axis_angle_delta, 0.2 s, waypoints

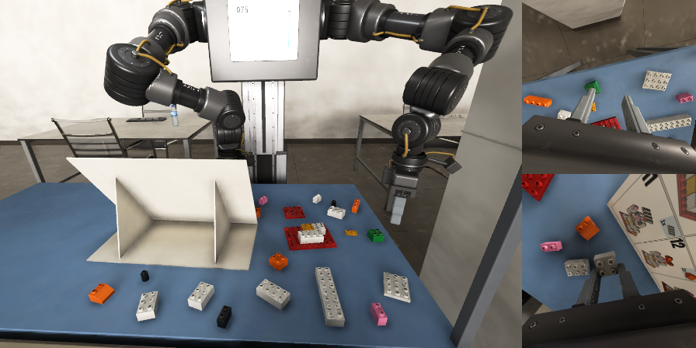R 288 -114 74, 0 0 -100, 87 -49 0, 30. L 490 306 113, -1 0 -100, 87 -50 0, 46. Base. Camera 996 -26 436, -92 1 -38, 2 100 -2

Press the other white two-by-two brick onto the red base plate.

right position: 1.3 4.0 0.1; rotation: 0.08 -0.01 1.00 6.0; gripper: 0.0
left position: 0.0 0.0 0.0
base: 0.0 0.0 0.0
